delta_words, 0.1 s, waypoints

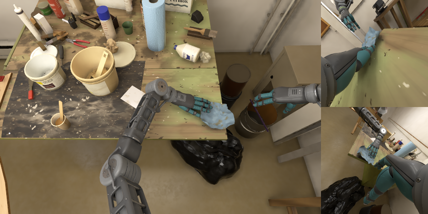R 416 688 345, -6 99 11, -95 -9 30, 96, tips 15 -12 123, 24 106 124, 6 106 125, -10 40 67. L 103 823 403, 23 97 8, -96 21 17, 30, tips 55 -104 74, 27 -144 96, 4 -154 101, -17 -144 98. Base. Camera 1587, -3 89 46, 100 4 0

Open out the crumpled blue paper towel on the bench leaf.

R left 4 down 3 near 1 ccw 1 tipleft 1 close 2t500506501i500495501m500495500r500500500 L left 9 down 26 near 6 ccw 1 tipleft 7 close 16t500500500i503526521m497528522r500500500 B500500500
